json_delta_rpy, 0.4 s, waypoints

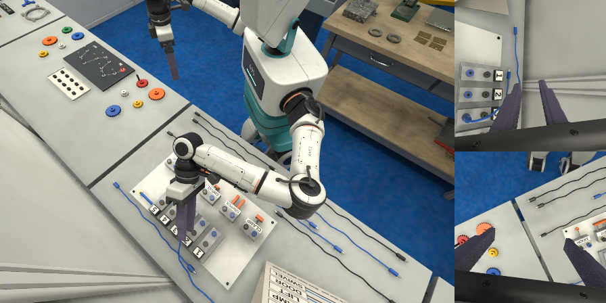R 419 -137 1176, 0 0 -100, 0 100 0, 128. L 506 453 1080, 27 62 -74, 54 53 65, 32. Base. Camera 430 606 1767, -15 -47 -87, -96 29 0

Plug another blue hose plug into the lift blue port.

{"right": {"position": {"x": 0.0, "y": 0.0, "z": 0.1}}, "left": {"position": {"x": 2.5, "y": 24.8, "z": 7.3}, "rotation": {"roll": -4.3, "pitch": -8.6, "yaw": 14.9}}, "base": {"forward": -0.2, "left": 0.0, "turn_left": 0.0}}
